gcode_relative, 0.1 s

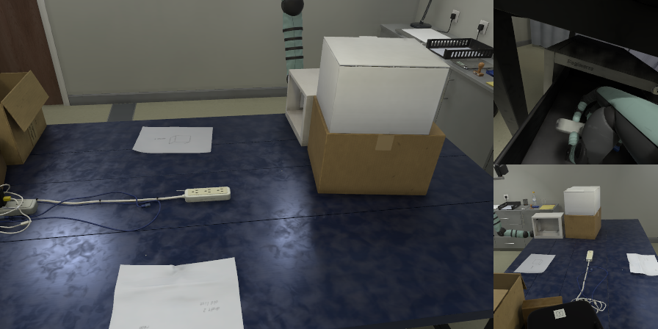R 552 -129 6, 17 29 -94, 81 -59 -4, 9, tips 16 28 108, 22 59 110, 5 45 63, -12 43 56, -28 40 51. Base. Camera 1556 -1501 1019, -66 52 -55, 61 79 2

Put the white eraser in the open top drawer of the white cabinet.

G91 G1 X0.0 Y-0.2 Z-2.7 A0.0 B0.0 C0.0 S0.0
M100 (thumb) -0.6 -1.9 1.4
M100 (index) 0.0 2.1 1.2
M100 (middle) 0.0 -1.0 1.5
M100 (ring) -0.1 -0.5 1.0
